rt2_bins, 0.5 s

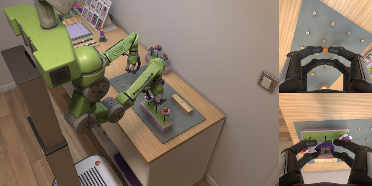R 461 -144 181, 4 3 -100, 4 100 4, 37, tips 19 -27 130, 18 26 131, -18 27 131, -18 -26 130. L 557 214 111, 0 0 -100, 91 40 0, 10, tips 19 12 130, 18 -13 131, -18 -6 130, -18 6 130. Base. Camera -178 -898 1180, 42 59 -69, 82 -57 0

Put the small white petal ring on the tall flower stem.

0 129 129 149 128 128 128 181 128 128 128 128 128 128 128 128 128 128 128 128 128 128 128 128 128 128 255 128 128 128 128 128 128 128 128 128 128 128 128 128 128 128
